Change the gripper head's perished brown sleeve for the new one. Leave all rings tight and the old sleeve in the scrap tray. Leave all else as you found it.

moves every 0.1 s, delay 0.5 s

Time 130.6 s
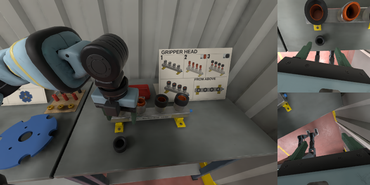C541 R604532266500600500599500488110e634501199 L485570295501600503599499483074e409527298 E507541

L498530498
L498530498
L499528498
L500517498
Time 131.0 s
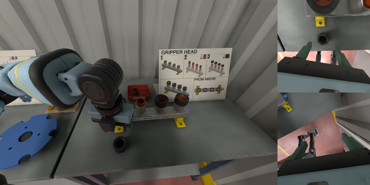C541 R604532266500600500599500488110e634501199 L481581290500600500599500483074e405533298 E507541

L500506499
hold
hold
L500510500500500500496
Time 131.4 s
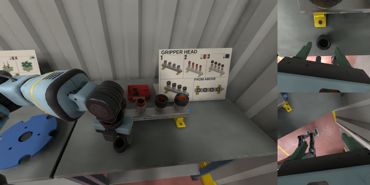C541 R604532266500600500599500488110e634501199 L480595289500600500599500483074e404540298 E507541

L500520500500500500492
L500520500
L500514501
L500507500
L500502500
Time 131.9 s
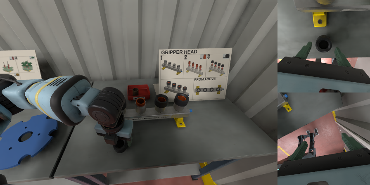C541 R604532266500600500599500488110e634501199 L480598288500600500599500483074e404543298 E507541

L500500500
L500500500500500500460
L500500500500500500460
L500500500500500500460
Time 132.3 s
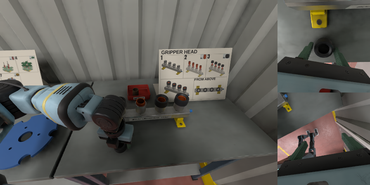C541 R604532266500600500599500488110e634501199 L480604288500600500599500483066e404548297 E507541

L500500500500500500490
L500500500500500500490
L500500500500500500490
hold
